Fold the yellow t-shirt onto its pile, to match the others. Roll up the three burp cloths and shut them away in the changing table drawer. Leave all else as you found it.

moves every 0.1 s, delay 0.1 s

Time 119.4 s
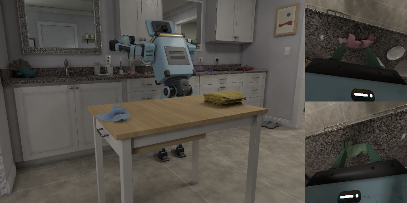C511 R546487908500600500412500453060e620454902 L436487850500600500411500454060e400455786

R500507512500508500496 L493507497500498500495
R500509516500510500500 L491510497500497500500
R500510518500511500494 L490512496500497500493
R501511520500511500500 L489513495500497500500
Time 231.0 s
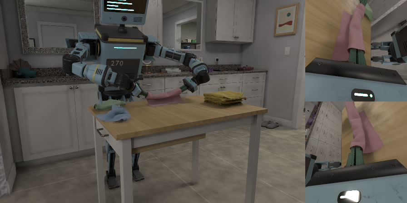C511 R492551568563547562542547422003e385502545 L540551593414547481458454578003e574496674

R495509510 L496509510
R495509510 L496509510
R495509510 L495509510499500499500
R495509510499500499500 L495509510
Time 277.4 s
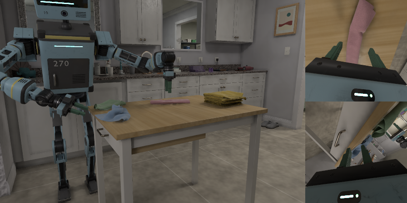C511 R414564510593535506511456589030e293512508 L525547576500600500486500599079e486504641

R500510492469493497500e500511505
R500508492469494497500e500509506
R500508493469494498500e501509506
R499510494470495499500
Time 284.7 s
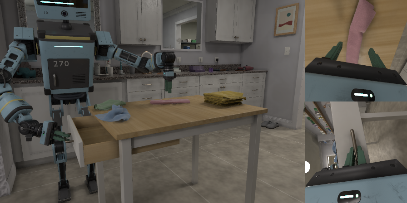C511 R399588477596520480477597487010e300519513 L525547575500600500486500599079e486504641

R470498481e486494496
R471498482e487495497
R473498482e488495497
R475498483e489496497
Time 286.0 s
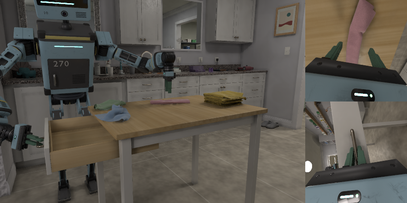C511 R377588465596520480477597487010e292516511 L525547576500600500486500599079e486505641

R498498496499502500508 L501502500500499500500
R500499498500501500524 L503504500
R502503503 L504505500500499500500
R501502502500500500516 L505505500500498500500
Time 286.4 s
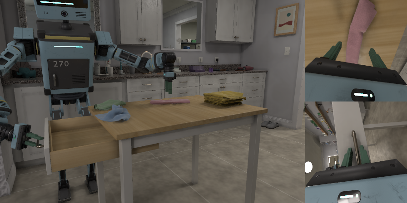C511 R377587465596520479477597488036e292516511 L526549576500600500484500599083e486505640

R494500502 L505506500500498500500
R486499501500500500503 L505507500500498500503
R476497500 L506508501
R471496502 L506508501500499500496
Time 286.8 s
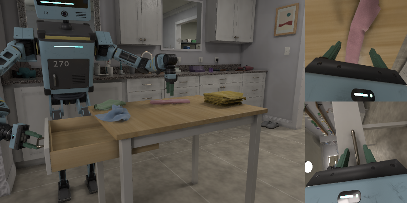C511 R372587465596520479477597488042e287515510 L529552576500600500482500598086e485506639

R470494502 L505508500500498500500
R473494504 L505507499
R478492504499500501500e481487499 L505508500500499499500
R483490504499499502505e482484498 L504508500500499499500
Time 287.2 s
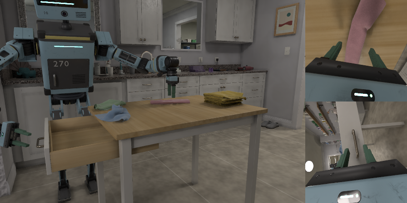C511 R359583467596520479476596487042e276510510 L531556576500600501479500598083e485506637

R485487505499499503500e480482498 L503508500500499500500
R485485506498499505497 L501508500
R486481505497498506500 L501507500
R486480506497498507500 L500509500500500500497
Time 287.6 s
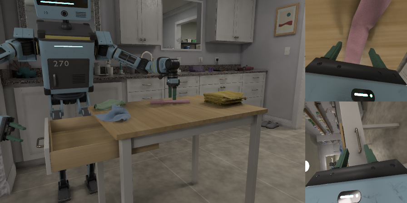C511 R353578469594526480470594484044e267501510 L532559576500600501479499598083e484507636

R487478506497498508500 L500510500
R488478506497497508500 L499511500
R489478505497497508500 L499510500
R490480505497498508500 L500508500500500500496
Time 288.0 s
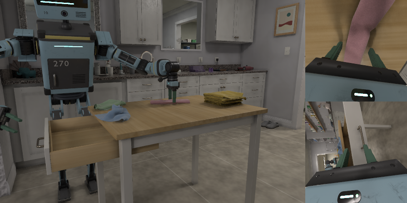C511 R348568471591536481460589478044e256490511 L532563576500600501479499598080e484509636

R491481504497498507500 L501506500
R492484503498498507500 L500505500500500500494
R493486502498498506500
R495490502498499504500
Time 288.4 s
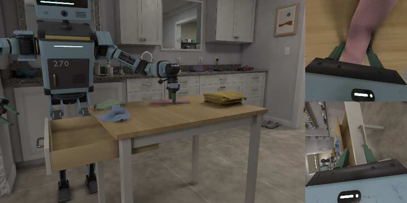C511 R344561472587545481451583473044e250482513 L532566576500600500479499598070e483509635

R497495501
R499499500500500501500
hold
hold
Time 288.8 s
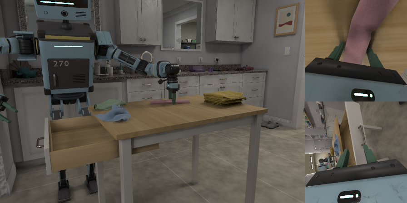C511 R343559473586547481450582473044e249480514 L532566576500600500479499598070e483509635

hold
hold
L500500500500500500497
L500500500500500500496
L500500500500500500497
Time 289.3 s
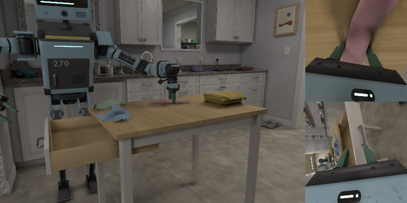C511 R343559473586547481450582473044e249480514 L532566576500600500479499598066e483509635

hold
L500500500500500500497
hold
hold
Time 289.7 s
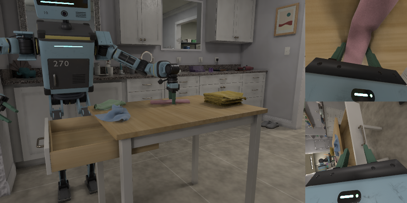C511 R343559473586547481450582472044e249480514 L532566576500600500479499598061e483509635

hold
L500500500500500500497
L500500500500500500508
L500500500500500500497
hold
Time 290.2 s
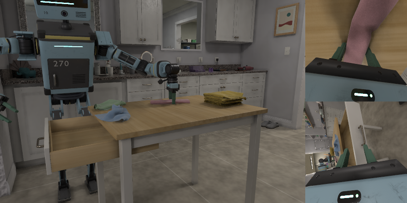C511 R343559473586547481450582472044e249480514 L532566576500600500479499598059e483509635

hold
L500500500500500500497
hold
L500500500500500500497
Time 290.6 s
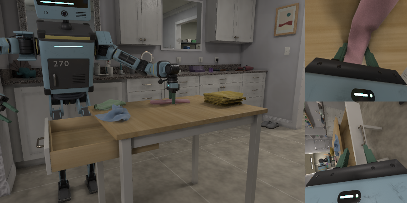C511 R343559473586547481450582472044e249480514 L532566576500600500479499598052e483509635

hold
L500500500500500500497
hold
hold
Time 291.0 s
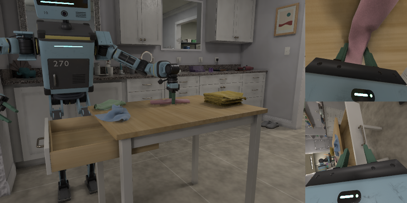C511 R343559473586547481450582472044e249480514 L532566576500600500479499598046e483509635

L500500500500500500497
hold
L500500500500500500497
hold
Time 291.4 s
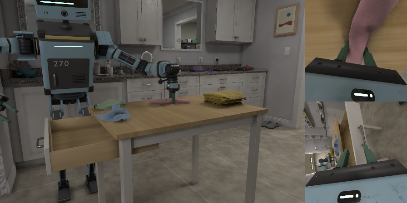C511 R343559473586547481450582472044e249480514 L532566576500600500479499598040e483509635

L500500500500500500497
hold
hold
hold
L500500500500500500497
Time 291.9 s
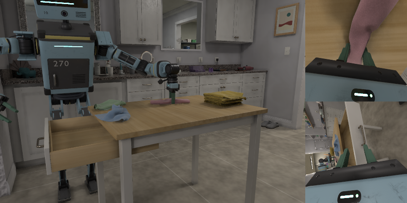C511 R343559473586547481450582473044e249480514 L532565576500600500479499598037e483509635

L500500500500500500508
L500500500500500500497
hold
L500500500500500500497
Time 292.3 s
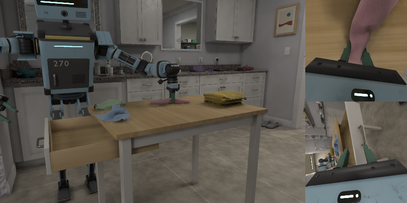C511 R343559473586547481450582472044e249480514 L532565576500600500479499598031e483509635

hold
L500500500500500500497
hold
hold
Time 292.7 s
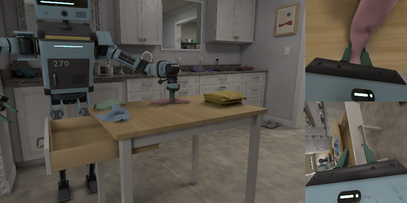C511 R343559473586547481450582472044e249480514 L532565576500600500479499598026e483509636

hold
L501500500500500500497
L501500500500500500508
L500500500500500500497
hold
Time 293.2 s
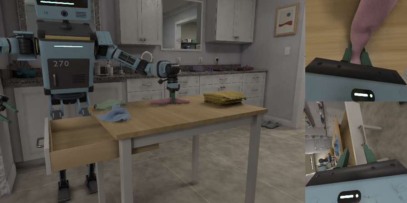C511 R343559473586547481450582472044e249480514 L532565576500600500479499598020e483509635

L500500500500500500497
hold
L500501500500500500497
hold
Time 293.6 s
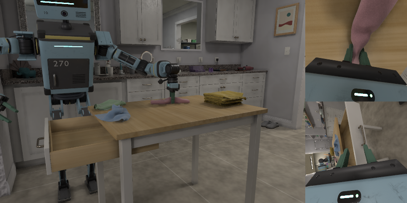C511 R343559473586547481450582472044e249480514 L532565576500600500479500598017e483509635

hold
hold
L499494499
L498488499500501500500
L499482499499502500497
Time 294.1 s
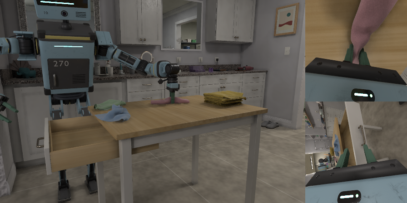C511 R343559473586547481450582473044e249480514 L531564576500600501479499598016e484509636

L498480499499502500500
L497479499500502500500
L496478499501503500497
L496478499500503500500
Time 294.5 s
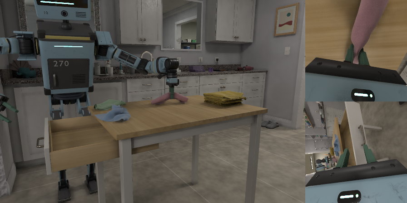C511 R343559473586547481450582472044e249480514 L530555575500600500482500598013e485506637

L495479498500503500500
L491480495500505500500
L486480491499507500500
L477480488499509501500
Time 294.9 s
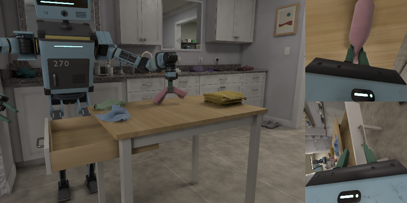C511 R343559473586547481450582472044e249480514 L527546574500600500489500599013e486504638

L470479484499511501500e503493500
L464479480498514500500e505489499
L462480480498515500500e505486498
L459480479498515501500e505485494
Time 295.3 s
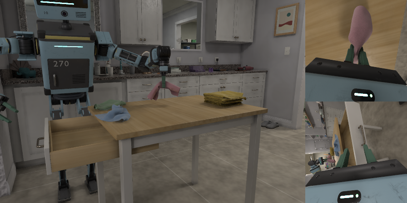C511 R343559473586547481450582473044e249480514 L514537566500600497507503600013e487500637

L459480478498515501500e505485491
R500500500 L461483479498515501500e503488488
L465485481498514501500e502490487
L471488484499512501500e501491488
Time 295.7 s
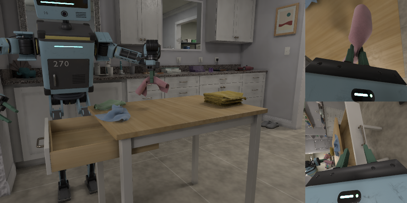C511 R343559473586547481450582472044e249480514 L496529557499600495530506595013e489494633

L479492488499509501500e500495490
L488495493499505501500
hold
hold
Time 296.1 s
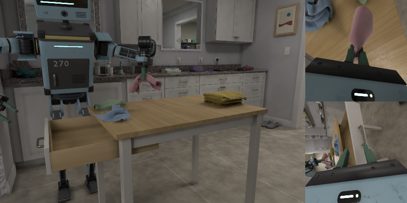C511 R343559473586547481450582473044e249480514 L489526552497600494540507591013e489493630

L501500500500500500497
hold
hold
hold
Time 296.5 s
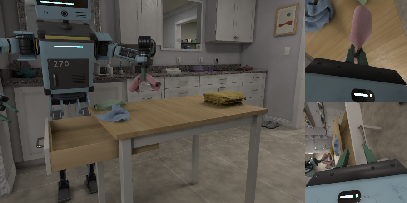C511 R343559473586547481450582473044e249480514 L489526552497600494540507591011e489493630

hold
hold
hold
hold
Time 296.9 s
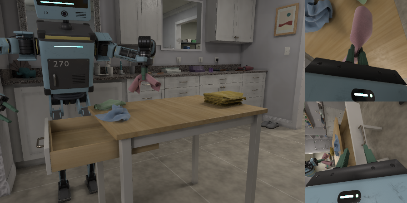C511 R343559473586547481450582472044e249480514 L489526552497600494540507591011e489493630

hold
hold
hold
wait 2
L489499495500495500500
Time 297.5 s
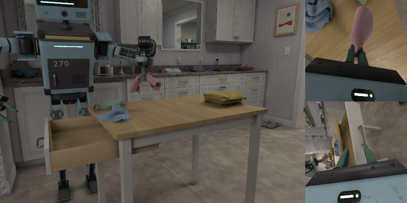C511 R343559473586547481450582472044e249480514 L489526552497600494540507591011e489493630

L478499489500491500500e498499489
L470498484500489500500e498496484
L465497482500488500500e498493481
L461498481500487500497e496495477
